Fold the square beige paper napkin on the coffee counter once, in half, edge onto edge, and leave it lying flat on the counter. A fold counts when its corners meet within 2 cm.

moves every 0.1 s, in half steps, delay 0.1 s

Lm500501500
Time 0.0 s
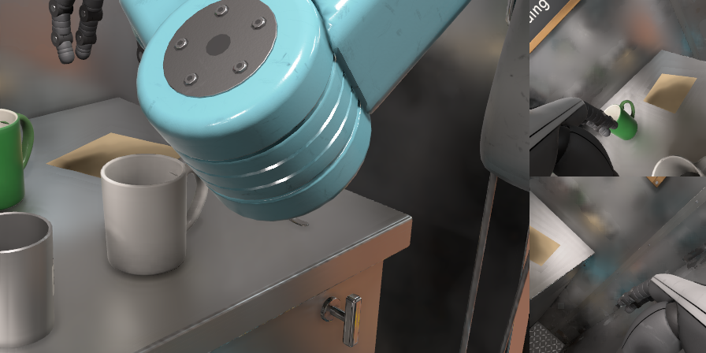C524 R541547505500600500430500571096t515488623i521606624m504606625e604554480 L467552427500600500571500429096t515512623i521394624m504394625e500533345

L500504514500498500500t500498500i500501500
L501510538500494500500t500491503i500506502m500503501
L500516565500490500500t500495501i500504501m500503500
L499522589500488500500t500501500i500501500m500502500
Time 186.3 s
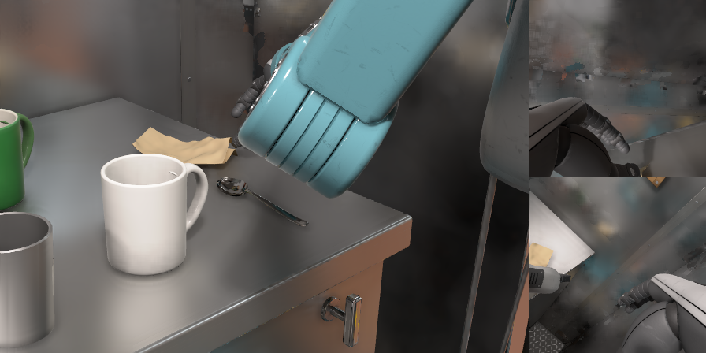C524 R541547505500600500430500571096t515488623i521606624m504606625e603554480 L494593496438576520488516402029t518469625i521439626m504411626e510551392

L497512499
L498514501e498496504
L501514502
L499512503
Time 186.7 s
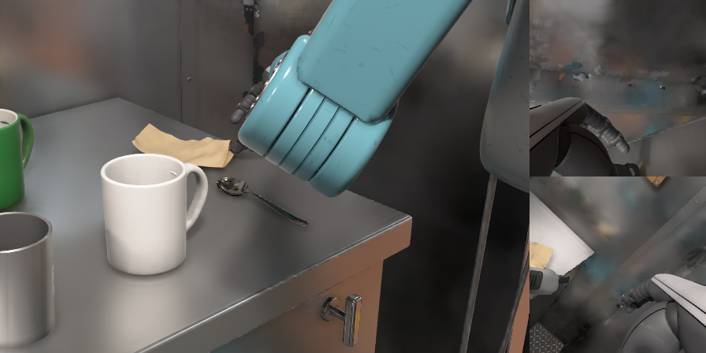C524 R541547505500600500429500571096t515488623i521606624m504606625e604554480 L493595496438576520488516402029t518469625i521439626m504411626e510551392

L500510500
hold
L500502500
L500502500
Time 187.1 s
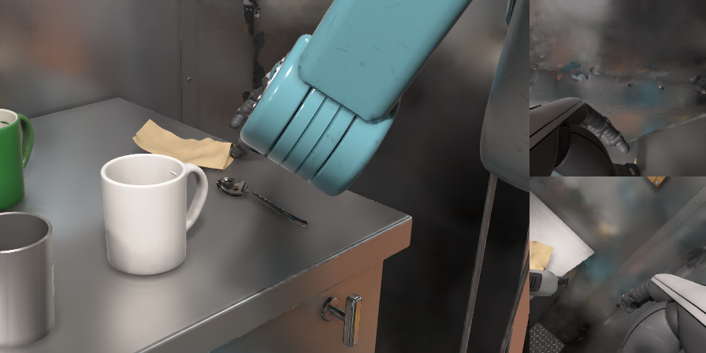C524 R541547505500600500430500571096t515488623i521606624m504606625e604554480 L493596496438576520488516402029t518469625i521439626m504411626e511551392

Lt499499500
hold
Lt499500500
Lt498502500
Lt499502500
Lt501501500
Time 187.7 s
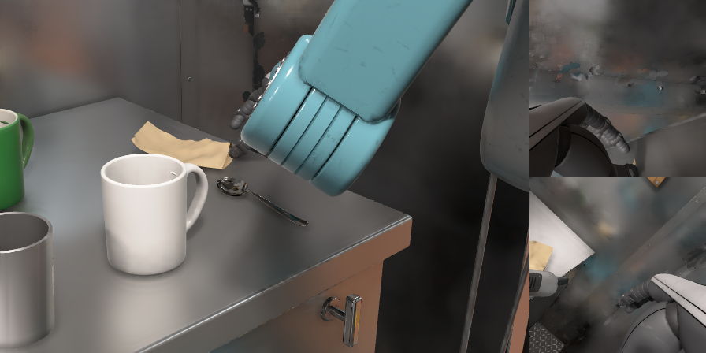C524 R541547505500600500430500571096t515488623i521606624m504606625e604554480 L493597496438576520488516402029t516470625i521439626m504411626e511551392

hold
Lt502499500
L501500504t501498500
L502500511t501496499
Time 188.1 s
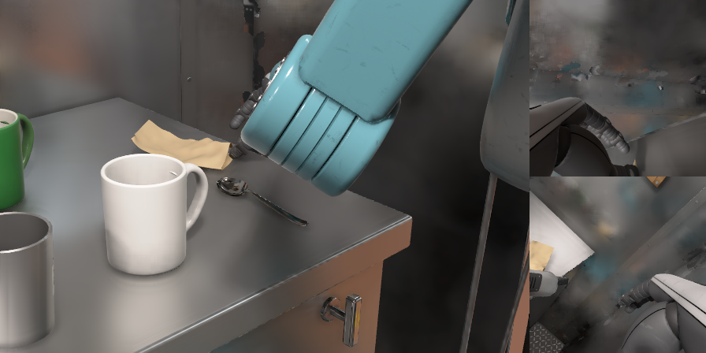C524 R541547505500600500430500571096t515488623i521606624m504606625e604554480 L493597497438576520488516402029t517469625i521439626m504411626e511551393

L506500516
L507500517t500499500
L506500520t500501500
L506500520t501502501
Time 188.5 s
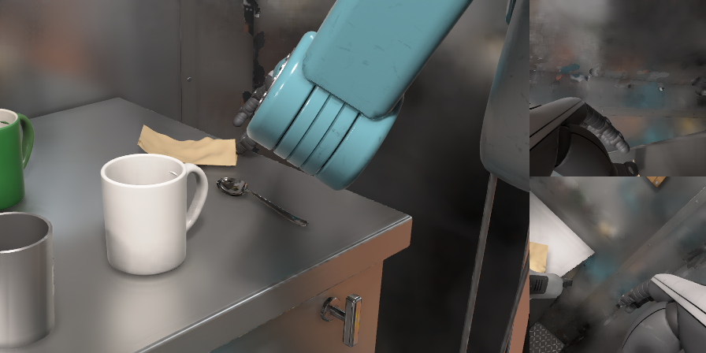C524 R541547505500600500430500571096t515488623i521606624m504606625e604554480 L494597500438576519488516402027t517467624i521439626m504411626e512551396

L508498519t500502501
L506500516
L502500511t500501500
L503500508t500501500
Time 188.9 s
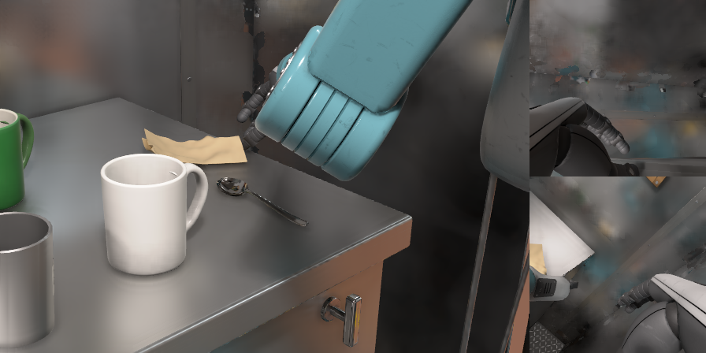C524 R541547505500600500429500571096t515488623i521606624m504606625e604554480 L495597503438576520488516402029t517469625i521439626m504411626e513551399

Lt500503500
Lt501501500
Lt500501500
hold
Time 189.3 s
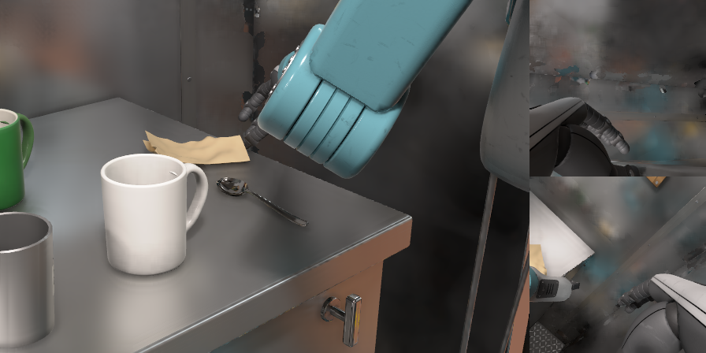C524 R541547505500600500430500571096t515488623i521606624m504606625e604554480 L496597504438576520488516402030t517470625i521439626m504411626e514551400

L500498500t500499500
L501490502t501499500
L505478504499502498500
L508466504499502491500t501499500
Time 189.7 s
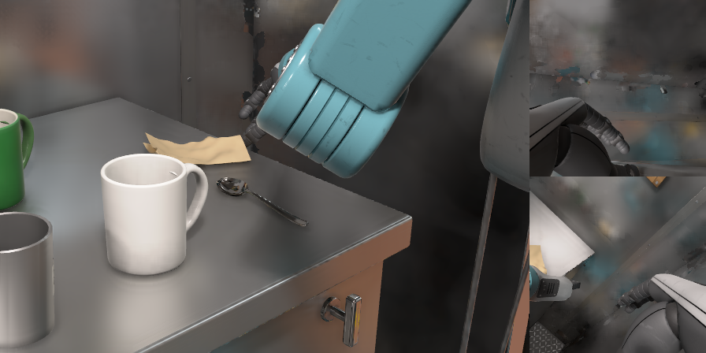C524 R541547505500600500430500571096t515488623i521606624m504606625e604554480 L496594504439576520488516402029t518470625i521439626m504411626e513550400

L507454500498504482500
L504446495495506474500
L501452494492506474500
L501474497494504484500
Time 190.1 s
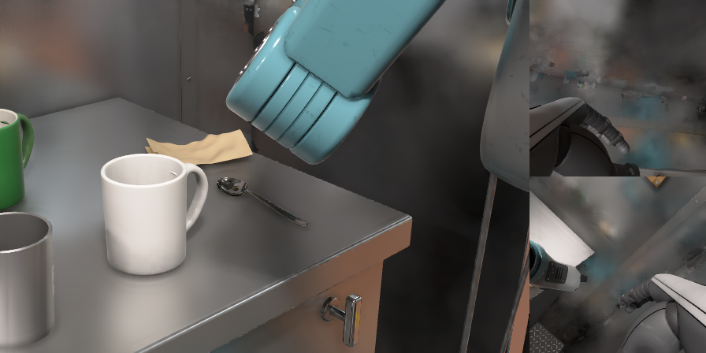C524 R541547505500600500429500571096t515488623i521606624m504606625e604554480 L498585504452585519487514402029t518469625i521439626m504411626e506546400

L500492500
hold
hold
L492488484495506489500t497500500i500499500m500504500
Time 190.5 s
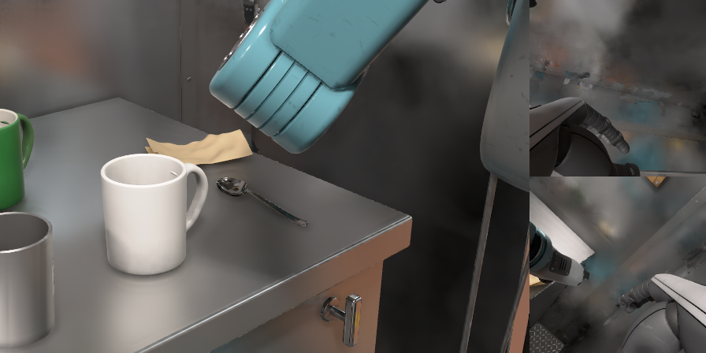C524 R541547505500600500430500571096t515488623i521606624m504606625e604554480 L498584504454587519486514402029t518469625i521439626m504411626e505546400

L483476468492510477500m500510500
L478472460489512473500m500512500
L478476460488512472500m500512500
L481480460488512472500m500513500
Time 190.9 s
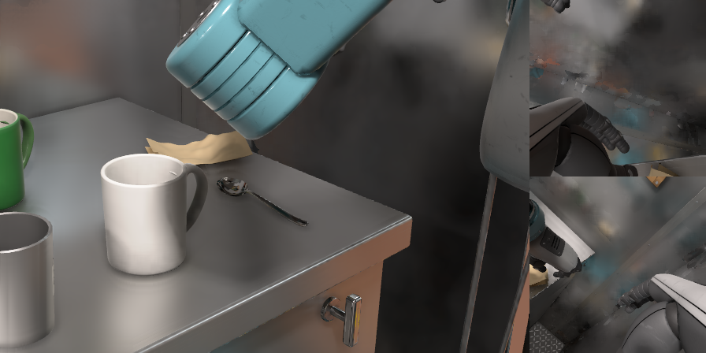C524 R541547505500600500429500571096t515488623i521606624m504606625e604554480 L495579496471595515480510402023t515469625i521438626m504423626e495539394

L481486460488510472500m500513500
L479490461488512472500t500498499i500501499m500500499
L480494463488512472500t500494498i500504499m500499499
L482498466489510476500t500500499i501500500m500505500
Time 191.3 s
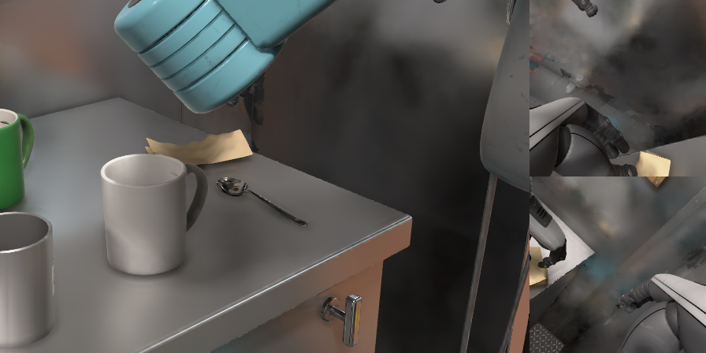C524 R541547505500600500429500571096t515488623i521606624m504606625e604554480 L491577488492599509474506404017t515467624i521439625m504430625e488533389

L487500473491508479500t500502500i500499500
L493500486496504486500t500503501
L497500495
hold
